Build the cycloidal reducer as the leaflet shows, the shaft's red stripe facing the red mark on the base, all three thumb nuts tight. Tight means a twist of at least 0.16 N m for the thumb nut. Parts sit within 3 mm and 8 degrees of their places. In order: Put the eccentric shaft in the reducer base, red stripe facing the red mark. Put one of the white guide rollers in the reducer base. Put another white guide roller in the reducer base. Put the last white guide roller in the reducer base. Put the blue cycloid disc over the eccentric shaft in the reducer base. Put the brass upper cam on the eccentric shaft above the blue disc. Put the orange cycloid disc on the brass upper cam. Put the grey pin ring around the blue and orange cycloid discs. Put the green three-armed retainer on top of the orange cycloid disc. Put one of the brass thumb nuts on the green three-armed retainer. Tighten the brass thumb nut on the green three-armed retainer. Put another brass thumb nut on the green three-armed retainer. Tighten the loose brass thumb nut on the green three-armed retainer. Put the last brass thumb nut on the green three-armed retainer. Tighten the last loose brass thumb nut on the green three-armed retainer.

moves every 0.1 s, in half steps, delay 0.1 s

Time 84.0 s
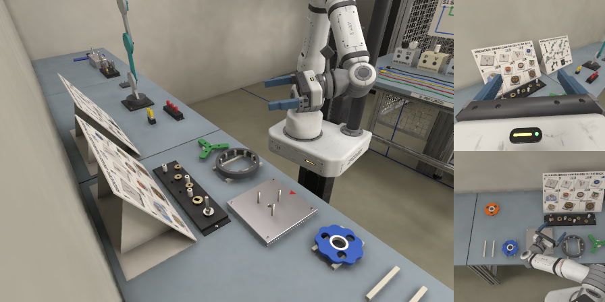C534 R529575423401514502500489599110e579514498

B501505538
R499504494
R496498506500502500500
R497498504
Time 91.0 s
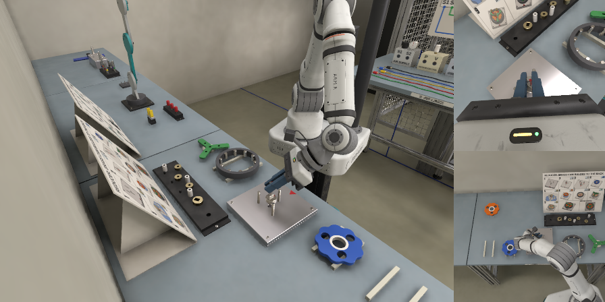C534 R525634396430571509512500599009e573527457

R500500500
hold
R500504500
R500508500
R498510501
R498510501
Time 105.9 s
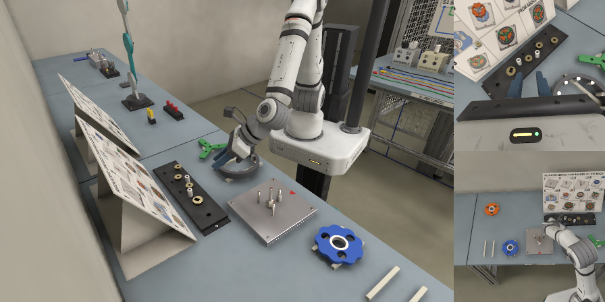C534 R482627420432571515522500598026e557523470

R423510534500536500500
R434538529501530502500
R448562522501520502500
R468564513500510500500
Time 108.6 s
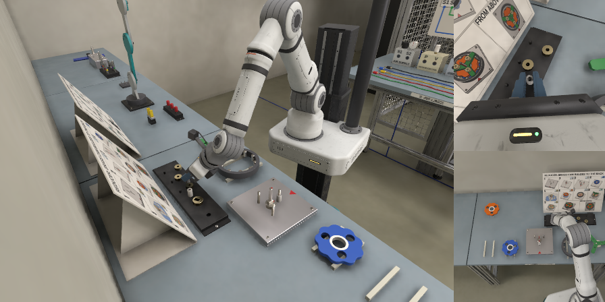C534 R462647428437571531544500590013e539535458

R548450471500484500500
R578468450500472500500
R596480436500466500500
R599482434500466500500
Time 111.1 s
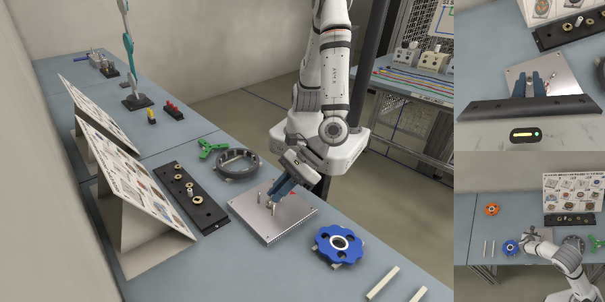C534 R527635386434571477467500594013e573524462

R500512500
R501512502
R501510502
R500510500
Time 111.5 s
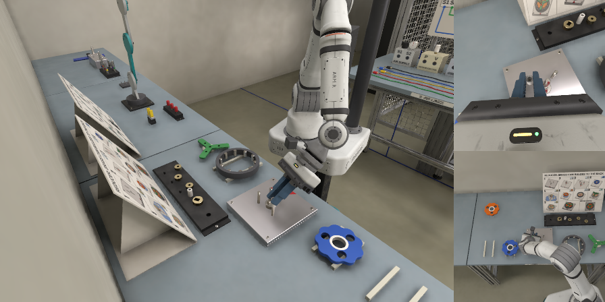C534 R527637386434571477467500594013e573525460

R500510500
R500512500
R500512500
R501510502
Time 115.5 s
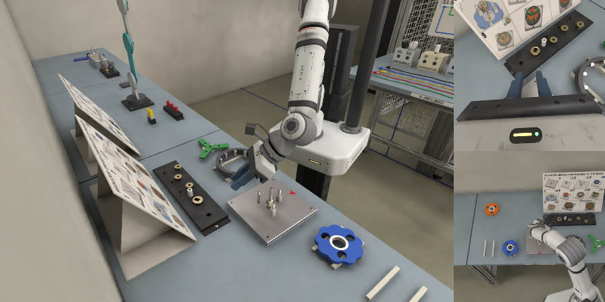C534 R497630399430571506509500600026e562526461

R412500539501536502500
R412500539501536502500
R416504537500536500500
R427524534500530500500
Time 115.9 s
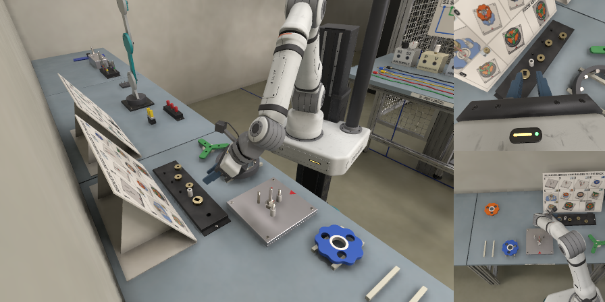C534 R477630408435571526537500593026e552530457

R444546526500522500500
R466552516
R484542508501504502500
R495524504
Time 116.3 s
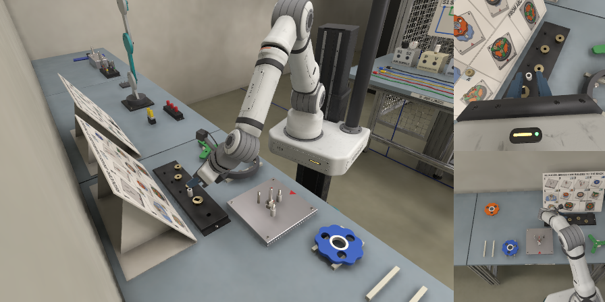C534 R470639411437571531544500590026e545536452

hold
hold
hold
hold
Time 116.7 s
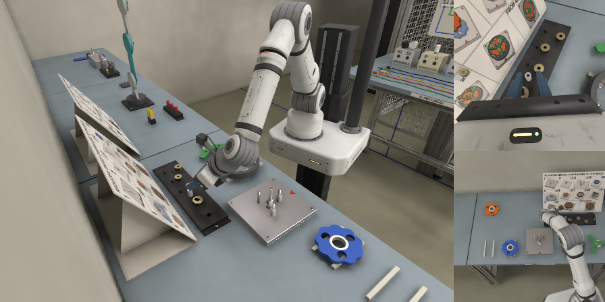C534 R470641411437571531544500590026e544537452

hold
R488510503
R477522506
R478532506
R490530502
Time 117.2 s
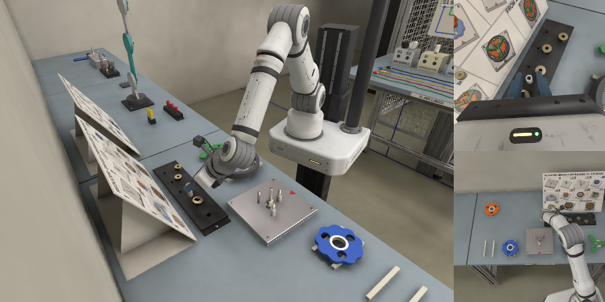C534 R467644411437571531544500590026e542539450

R498518501
hold
hold
R500500500500500500474
hold
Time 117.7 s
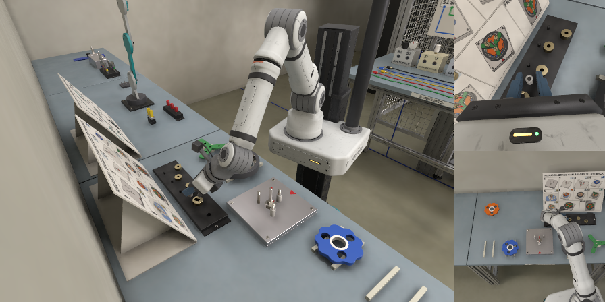C534 R466647412437571531544500590026e541540449

hold
hold
hold
hold
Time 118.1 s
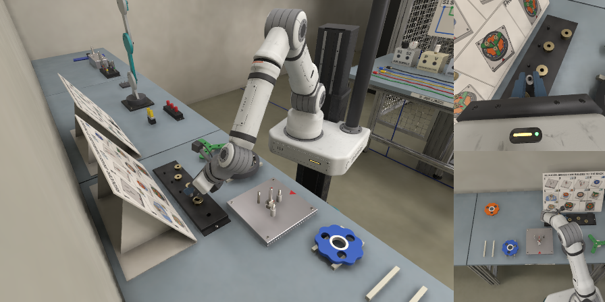C534 R466647412437571531544500590014e541540449

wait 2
R504474500500496500500
R510452498500492500500
R528452494500480500500
R541472488500470500500
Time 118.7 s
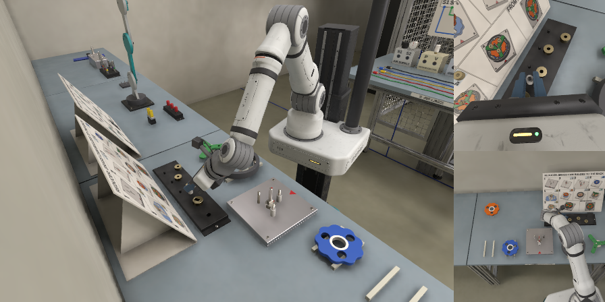C534 R469640411435571526537500593014e545536453

R549484486500462500500
R551488485500462500500
R551488487500462500500
R552490484499462498500
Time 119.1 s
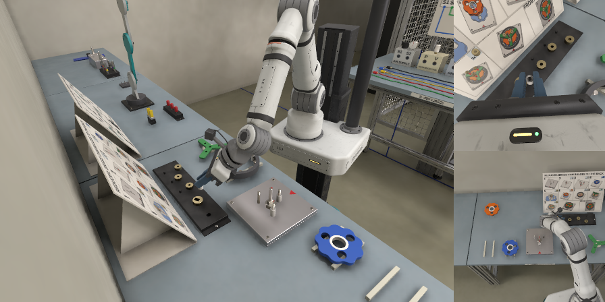C534 R478637408430571510515500599014e552529460

R552488484499460498500
R553488486500460500500
R553490486500462500500
R553490486500462500500
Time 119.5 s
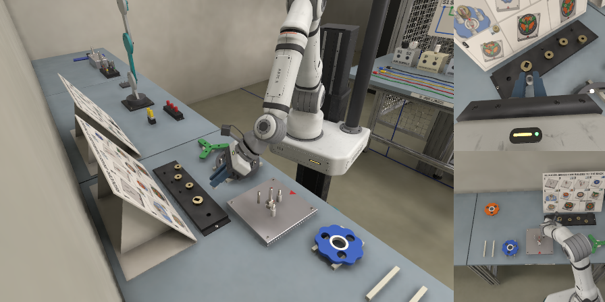C534 R489635405430571490486500599014e559524467

R552488484499462498500
R555488485499462498500
R555490485500462500500
R555490485500460500500
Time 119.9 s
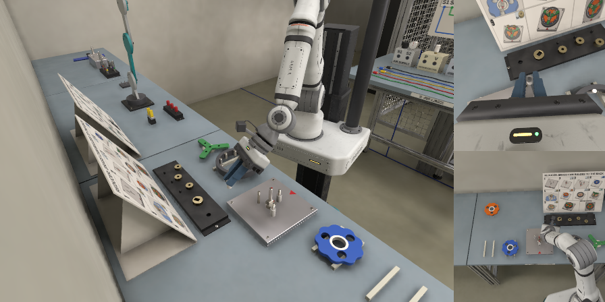C534 R500633402436571472460500592014e564520475

R555490485500460500500
R556488487499462498500
R554488488499464498500
R550492488500466500500
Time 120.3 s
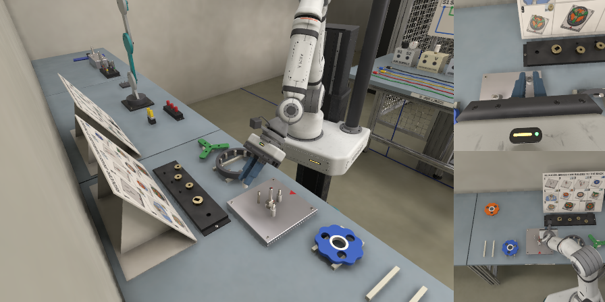C534 R513630399447571453434500575014e568517482

R538506491500474500500
R523516494500484500500
R512514497500492500500
hold
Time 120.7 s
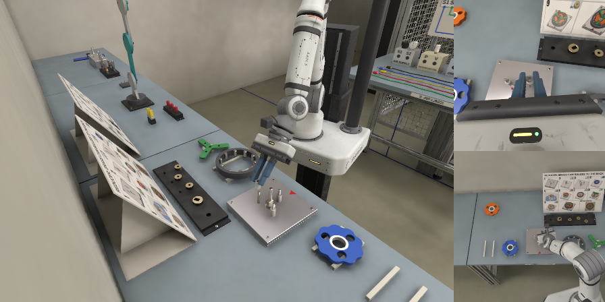C534 R519632398454571447425500566014e568517482

R501500502
hold
hold
R500500500
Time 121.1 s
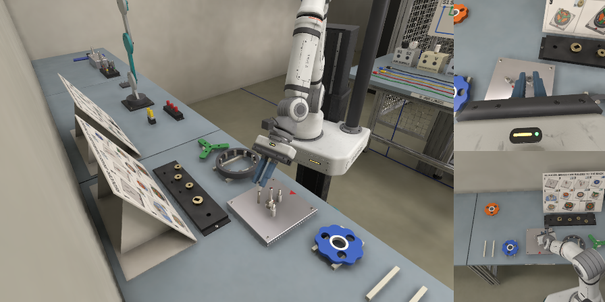C534 R519633398454571447424500565014e568517482

R499504498
R499510498
R500512500
R500512500
R500510500
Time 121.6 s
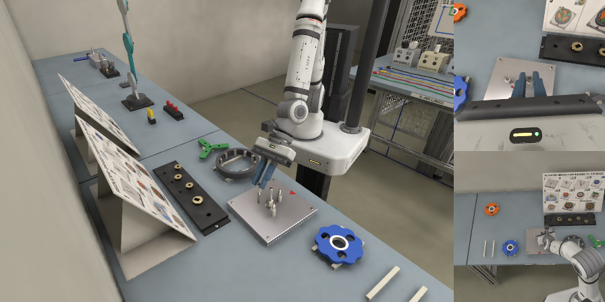C534 R519634398454571447424500565014e567518480

R500510500
R500510500
R500510500
R500512500
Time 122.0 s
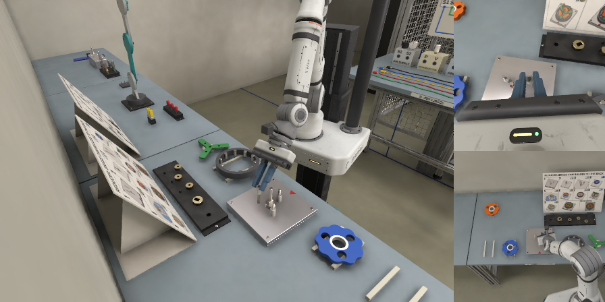C534 R519637398454571447424500565014e567519478

R500512500
R500510500
R500510500
R500510500
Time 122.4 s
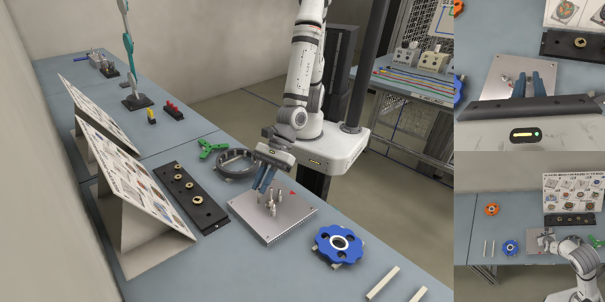C534 R519639398454571447424500565014e566519476

R500512500
R500510500
R500510500
R500510500
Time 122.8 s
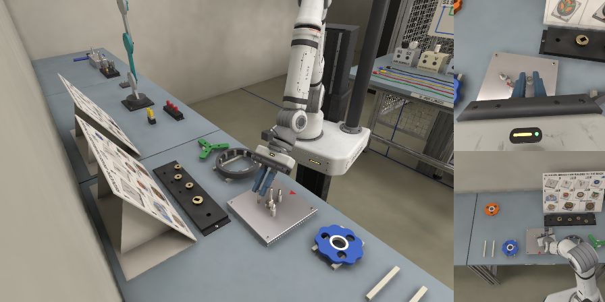C534 R519641398454571447424500565014e565520474

R500512500
R500512500
R500510500
R500510500
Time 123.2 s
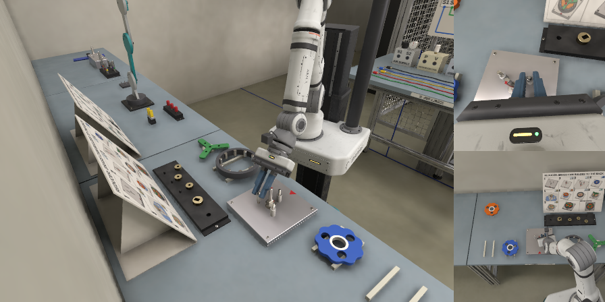C534 R519644398454571447424500565014e564521471

R500510500
R500510500
R500510500
R500508500
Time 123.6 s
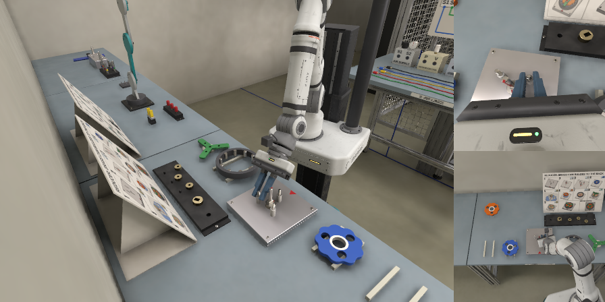C534 R519646398454571447424500565014e563522469

hold
hold
R500500500500500500500
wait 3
R500500500500500500514
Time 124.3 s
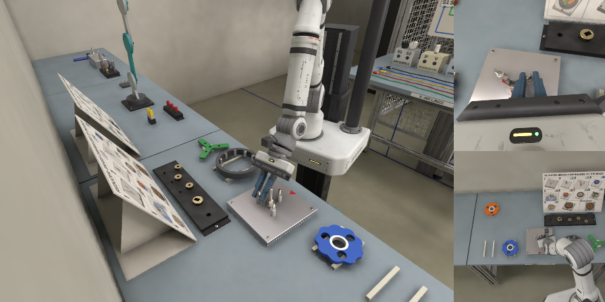C534 R519646398454571446424500565014e563522469

R500500500500500500507
hold
hold
hold
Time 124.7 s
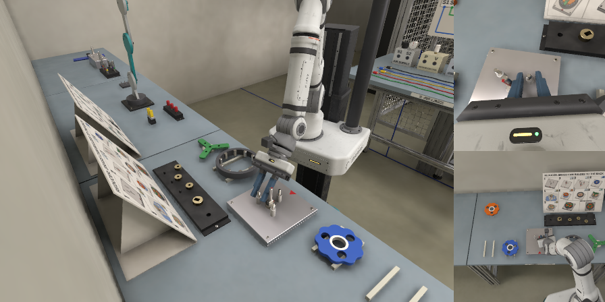C534 R519646398454571447424500565021e563522469

hold
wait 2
R500476500
R502448499
R507422497
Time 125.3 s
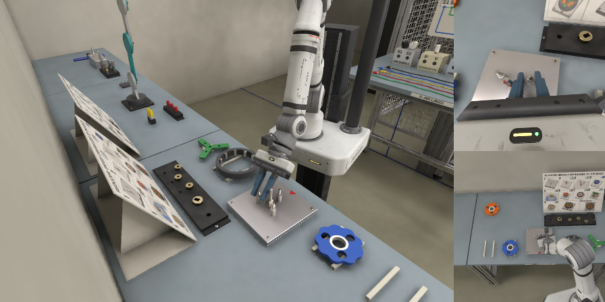C534 R519641398454571447424500565021e565520474

R516414488500502500540
R544430466499504498540
R570456447499504498540
R587482435502506499540
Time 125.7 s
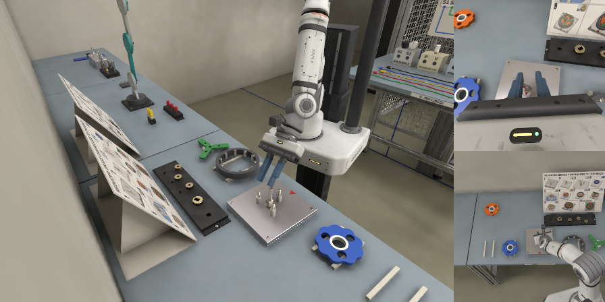C534 R527627391453570447426501567032e572517483

R590496434502508499540
R590500434502508499540
R590500434500508500540
R590500434499506498540
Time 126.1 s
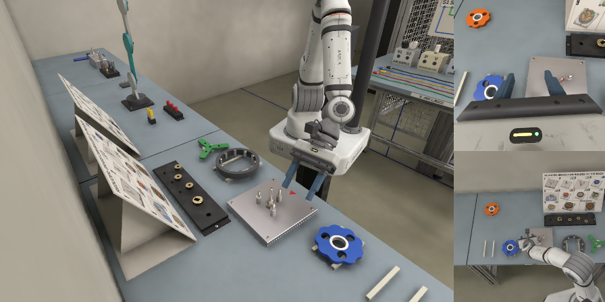C534 R546626378450571451430500571068e577519473

R590502434499506498540
R582514435500506500533
R572534438500506500500
R544562453
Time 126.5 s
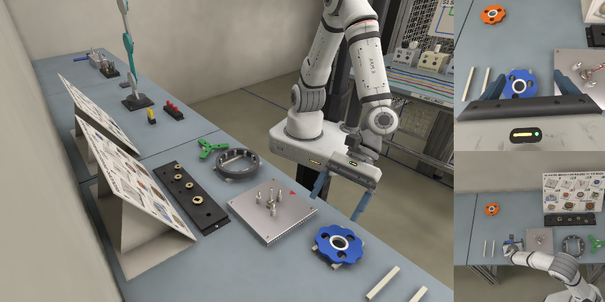C534 R565631363447571453434500575109e584525460

R517578470
R500572485
R494552492
R496528497
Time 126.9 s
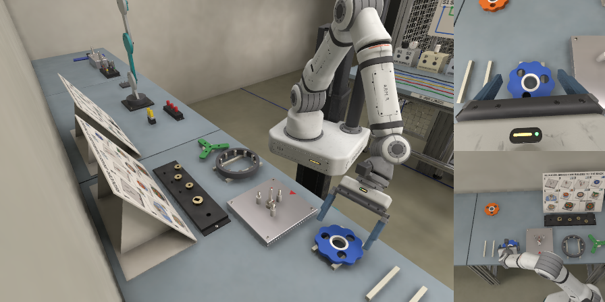C534 R565644360447571453434500575110e587532449

hold
R501500502500502500500
hold
R500500500500500500500
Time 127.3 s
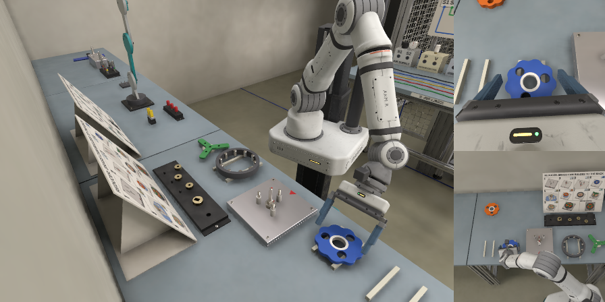C534 R565645360447571454434500575110e587533448

hold
hold
R489508492
R481520482
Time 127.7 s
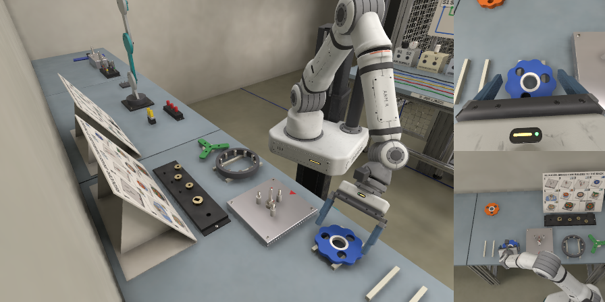C534 R564645359447571453434500575110e586533447

R482530484
R492530493
R497518499
hold
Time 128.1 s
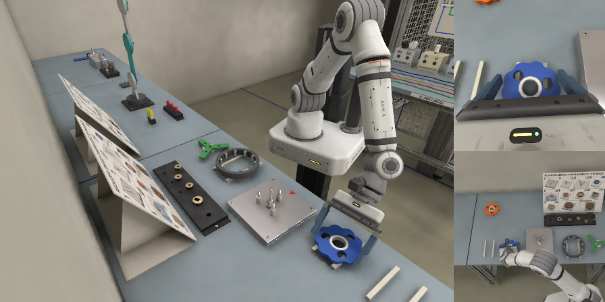C534 R562651357447571454434500575110e586536443

hold
hold
R500500500500500500481
R500500500
hold
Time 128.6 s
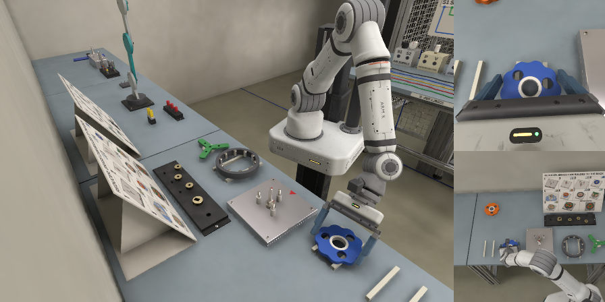C534 R562651357447571454434500575105e586536442

hold
hold
hold
R500472500
R500444500
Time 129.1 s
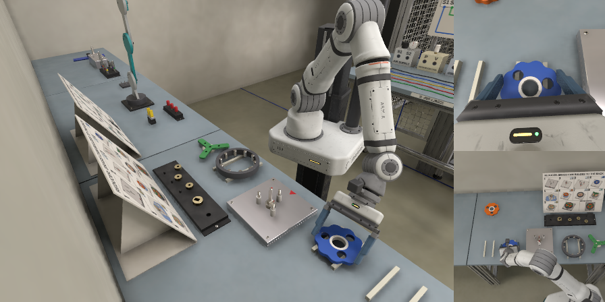C534 R562650357447571454434500575104e586536443

R501418502
R497410504
R483410517500498500500
R463420535500494500500
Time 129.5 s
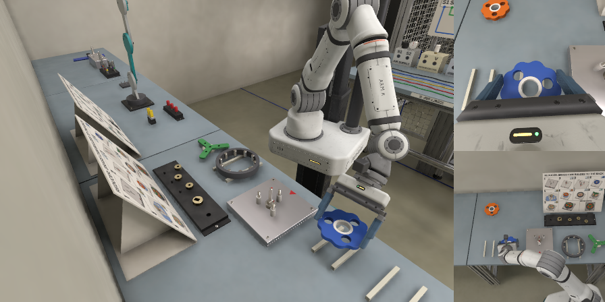C534 R561632358448571453433500575104e584528455

R439448555500490500500
R426474568500486500500
R417494574500486500500
R416498576500486500500
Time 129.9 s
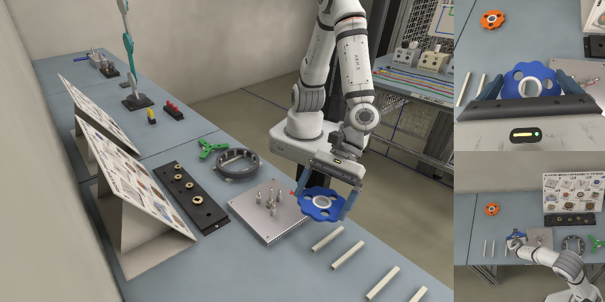C534 R544625373453571448426501567104e577520470

R418500576501486502500
R420500575501486502500
R429510566500488500500
R440522556500490500500
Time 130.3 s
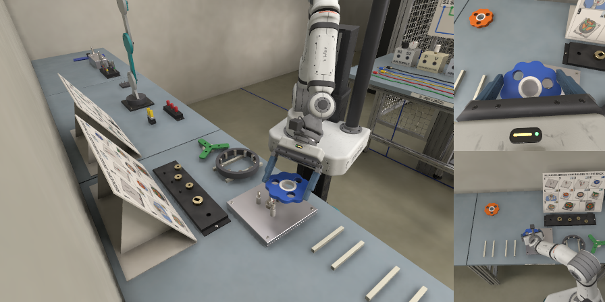C534 R530626386458571444420501560104e572517482

R460542536
R482558517
R499564503
R502554499
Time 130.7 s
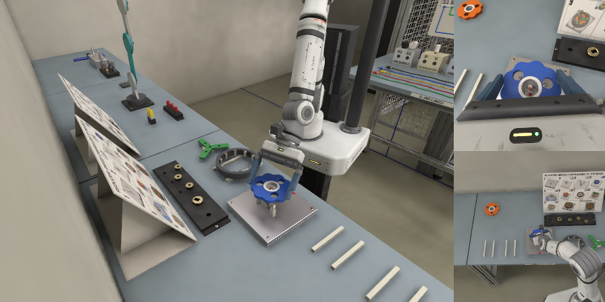C534 R525636391459571443419500559104e568519476

R503534501
hold
R500502500500498500500
hold
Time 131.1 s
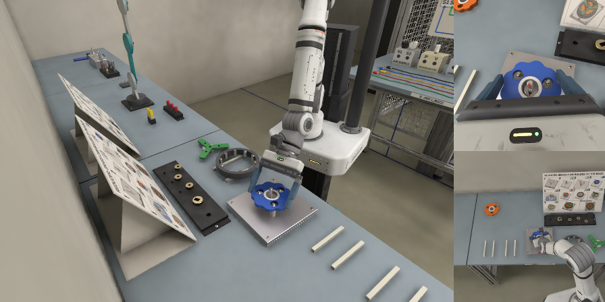C534 R525641391459571443419500558104e566521472

hold
hold
R500502500
R497506499499498498500
R497508499
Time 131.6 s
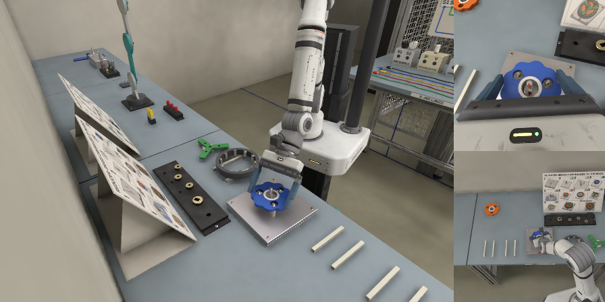C534 R525641391459571442418500558104e566521471

R497510499
R500510500
R503510501
R504508503
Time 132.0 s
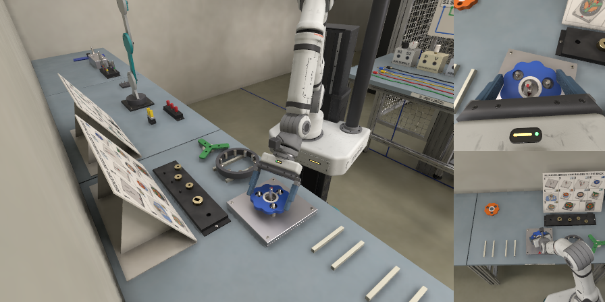C534 R525643391460571442418501557104e565522469

R503508501
R501510502
R500510500
R501510502
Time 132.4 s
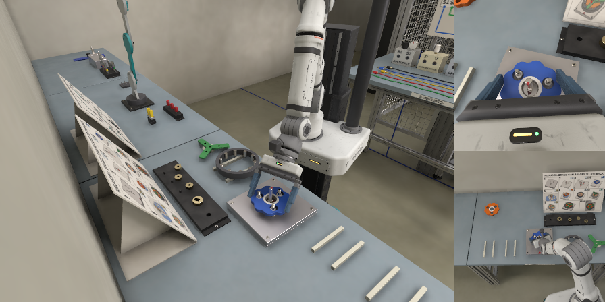C534 R525646391460571442418501557104e564523467

R500510500
R500510500
R500510500
R501508502
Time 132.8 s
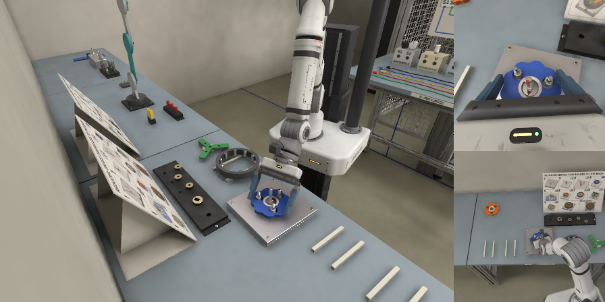C534 R525648391460571442418501557104e563524465

R501508502
R500506500
hold
R500504500
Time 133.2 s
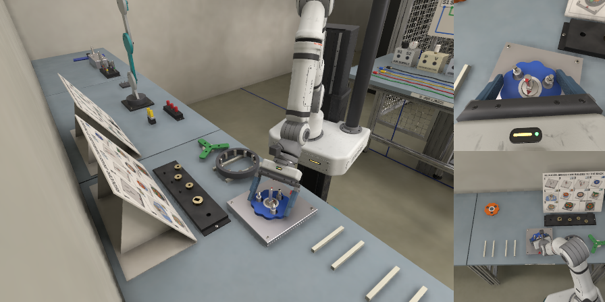C534 R525649391460571442418501557104e563524464

hold
R500500500500500500500
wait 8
R500500500500500500514
hold
